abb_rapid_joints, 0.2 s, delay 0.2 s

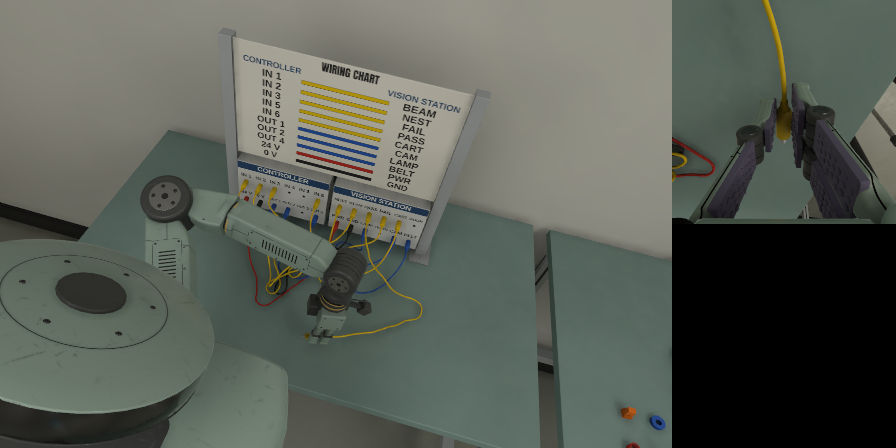R joints -33 108 81 132 68 91 -25, 498 -176 60, -3 11 -99, -96 -28 0, 12. Torso joints 612. Base. Camera -32 -233 1041, 66 8 -75, 24 -96 12
MoveAbsJ [-33.0,107.9,81.2,131.7,67.9,90.6,-25.0], vmax, fine, tool0;
g_MoveTo 12.3;
Set_torso [612.4];
Set_base [0.0,0.0,0.0];

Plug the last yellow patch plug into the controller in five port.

MoveAbsJ [-33.3,109.3,78.0,130.4,64.6,92.5,-24.4], vmax, fine, tool0;
g_MoveTo 0.3;
